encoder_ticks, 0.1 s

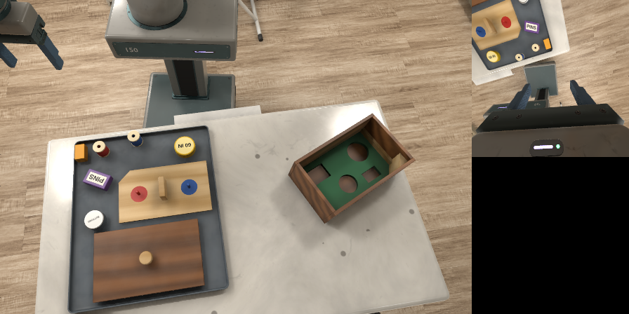R joints 15 1 -12 121 0 59 -25, 382 -163 262, 0 0 -100, -3 -100 0, 80. Torso joints 555. Camera 781 224 772, -38 0 -92, -2 100 1
2217,2056,1911,3420,2050,2716,1759,80,555

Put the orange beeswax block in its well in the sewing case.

2209,2103,1912,3426,2062,2664,1909,56,555
